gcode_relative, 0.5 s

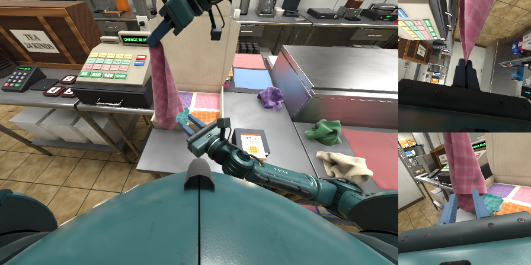R 402 42 176, 75 66 -3, 66 -75 -2, 30. L 486 115 379, 8 80 -60, -100 9 0, 2. Base. Head 0 52. Camera 105 0 496, 62 0 -79, 0 -100 0

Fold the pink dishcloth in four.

T1 G91 G1 X-7.8 Y6.6 Z0.1 A-0.5 B0.8 C-8.7 S30.0
T2 G91 G1 X8.1 Y-1.8 Z1.2 A-0.9 B0.2 C1.1 S0.0
